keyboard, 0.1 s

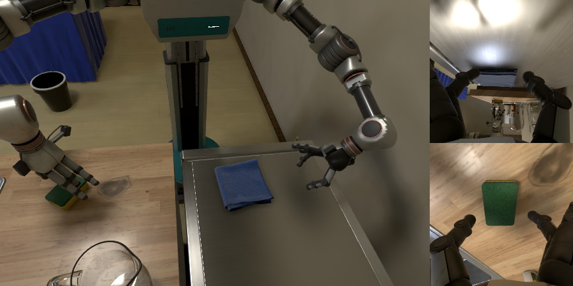R -390 591 365, 1 100 -1, 95 -2 -32, 84, tips 0 -51 145, 23 101 131, 0 50 147, -23 100 132. L 336 655 455, -59 81 -7, 11 0 -99, 69, tips 0 44 145, 23 -103 129, 0 -42 146, -23 -103 129. Base. Camera 1578, 4 75 66, 100 -6 0

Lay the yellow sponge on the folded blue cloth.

R> f9 e1
